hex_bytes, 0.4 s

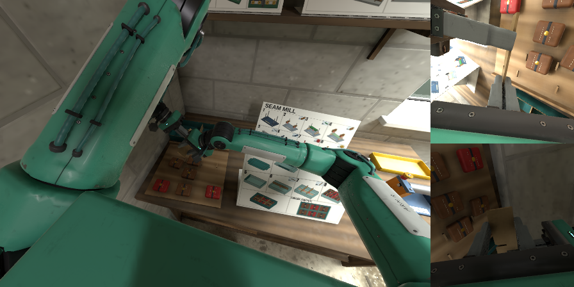R -127 470 381, -72 64 25, -63 -76 15, 39. L -125 469 450, 63 77 -15, -74 64 18, 3. Base. Head 17 49. Camera 1532, 0 75 66, 100 0 0

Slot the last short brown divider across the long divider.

7FA801802800800800847800800800800800800FFD800800800800800
